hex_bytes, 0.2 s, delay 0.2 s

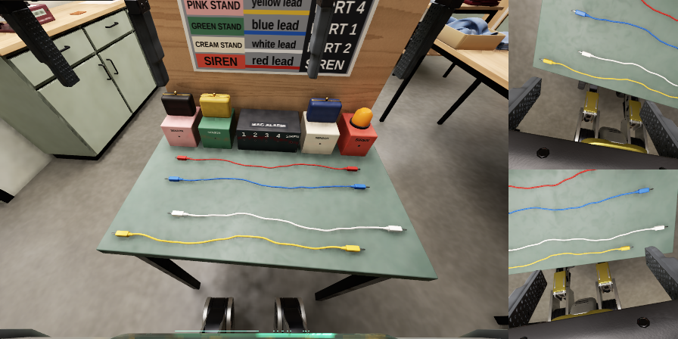R 139 103 262, 0 100 0, 100 0 0, 110. L -180 105 244, 0 100 0, 100 0 0, 110. Base. Head 0 50. Camera 448, 0 77 64, 100 0 0

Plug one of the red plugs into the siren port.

8027F880280080080000080080080080080080000080C8017CE800800
